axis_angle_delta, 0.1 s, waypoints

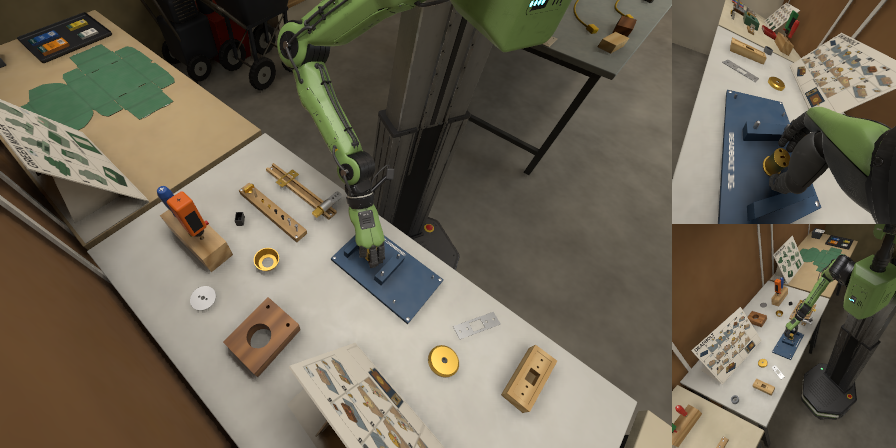R 243 -326 45, 5 3 -100, 99 -14 5, 44, tips 15 17 124, 24 76 126, 6 76 125, -10 40 66. Base. Camera 597 -556 806, -51 19 -84, 34 94 1

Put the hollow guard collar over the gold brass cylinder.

position: 0.0 0.0 1.8; rotation: -0.15 -0.22 0.96 0.7; gripper: 4.4; thumb: -0.1 0.0 0.0; middle: 0.0 0.0 0.0
base: 0.0 0.0 0.0
